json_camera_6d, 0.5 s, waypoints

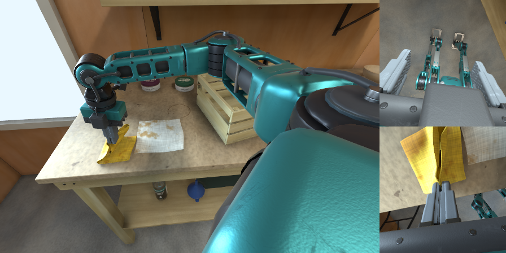R -232 34 496, -11 74 66, 99 11 5, 2. L -311 122 154, 0 75 67, 63 -52 58, 94. Camera 439, 0 -75 -67
{"right": {"position": [-0.232, 0.034, 0.496], "rotation": [0.036, -0.665, 0.746, 0.993, 0.105, 0.046], "gripper": 0.002}, "left": {"position": [-0.311, 0.122, 0.154], "rotation": [-0.773, -0.422, 0.473, 0.634, -0.515, 0.576], "gripper": 0.094}}

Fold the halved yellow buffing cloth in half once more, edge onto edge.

{"right": {"position": [-0.310, 0.020, 0.487], "rotation": [-0.165, -0.657, 0.736, 0.986, -0.105, 0.128], "gripper": 0.001}, "left": {"position": [-0.312, 0.123, 0.155], "rotation": [-0.773, -0.422, 0.474, 0.634, -0.516, 0.576], "gripper": 0.094}}
